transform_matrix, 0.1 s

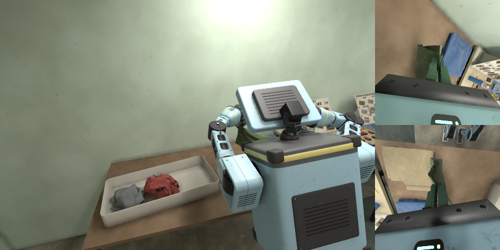R 311 -218 302, 0 0 -100, -31 95 0, 4. L 666 -78 301, 43 -29 -85, 21 -89 41, 6. Base. Camera -498 501 906, 91 -13 -40, -18 -98 -9
right matrix: -0.951 -0.308 0.001 0.311 -0.308 0.951 0.004 -0.218 -0.002 0.004 -1.000 0.302; gripper: 0.004
left matrix: 0.877 0.208 0.434 0.666 0.356 -0.887 -0.294 -0.078 0.324 0.412 -0.852 0.301; gripper: 0.006
base: 0.000 0.000 0.000

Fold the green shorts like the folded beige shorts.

right matrix: -0.951 -0.308 0.001 0.311 -0.308 0.951 0.004 -0.218 -0.002 0.004 -1.000 0.303; gripper: 0.006
left matrix: 0.876 0.208 0.435 0.666 0.357 -0.886 -0.295 -0.078 0.324 0.414 -0.851 0.302; gripper: 0.004
